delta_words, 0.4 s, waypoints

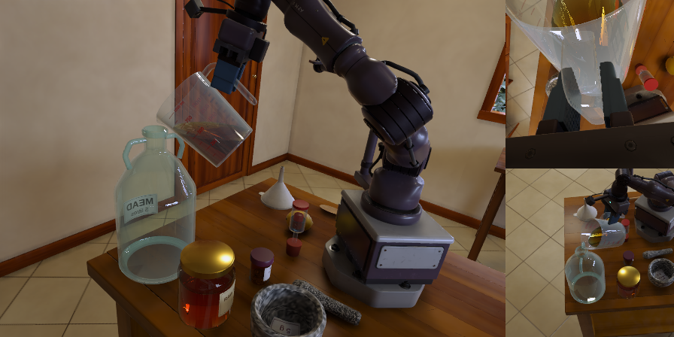R -40 100 617, -27 96 6, 21 0 98, 22. Camera 532, 4 39 92, 100 -9 0

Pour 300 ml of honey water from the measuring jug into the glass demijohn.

R left 6 up 7 away 5 tipnear 1 ccw 1 tipright 3 close 22
